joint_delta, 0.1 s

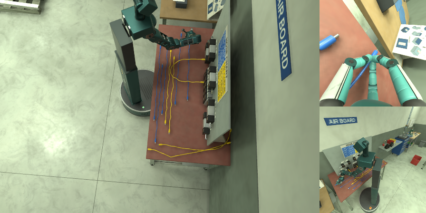R joints 7 28 58 43 -102 -13, 585 119 39, 50 65 -57, 86 -30 41, 0, tips 0 -10 153, 5 3 152, -9 5 154. Torso joints 718. Base. Camera -346 -1001 2122, 15 26 -95, 90 -43 3

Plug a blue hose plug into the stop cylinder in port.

R494444641516491630499t500509496i492496495m510494494 B500500500
